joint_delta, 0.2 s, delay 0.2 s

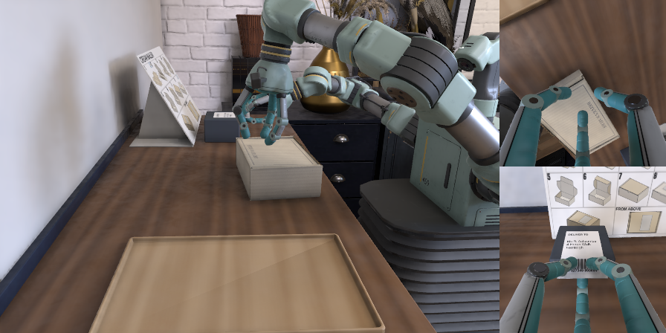R joints 122 75 -100 126 -147 77 -20, 550 -381 82, 90 -5 -43, -26 -85 -45, 17, tips 0 -18 146, 12 7 147, -15 8 147. L joints 131 14 -105 63 -103 122 10, 555 94 142, 17 2 -99, 98 8 17, 41, tips 0 29 147, 25 -14 147, -24 -14 147. Torso joints 94. Base. Camera 641 926 370, -7 -94 -34, -100 7 1

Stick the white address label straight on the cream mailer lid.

R508498504498509508490485t500508500i492495500m508496500 L500500500501500500501501t500500500i500500500m499500500 B500500500
